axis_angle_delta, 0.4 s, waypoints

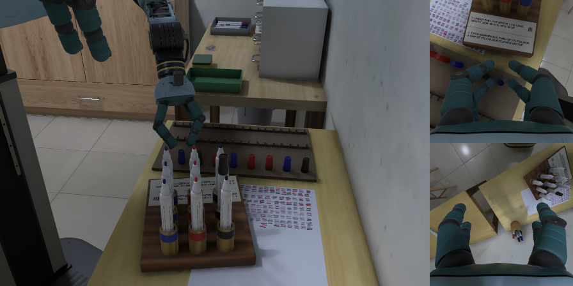R 536 -220 1138, 0 0 -100, 0 100 0, 112, tips 19 -66 131, 19 66 131, -19 66 131, -19 -66 131. L 375 177 823, 44 -39 -81, -67 -74 0, 22, tips 19 19 131, 19 -19 131, -19 -19 131, -19 19 131. Base. Camera 822 -383 1241, -47 72 -51, 84 55 0

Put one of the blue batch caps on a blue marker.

right position: 0.0 0.0 0.0
left position: -0.2 0.2 -2.9; gripper: 2.2; thumb: 0.0 0.0 0.0; index: 0.0 0.0 0.0; middle: 0.0 0.0 0.0; ring: 0.0 0.0 0.0
base: 0.0 0.0 0.0
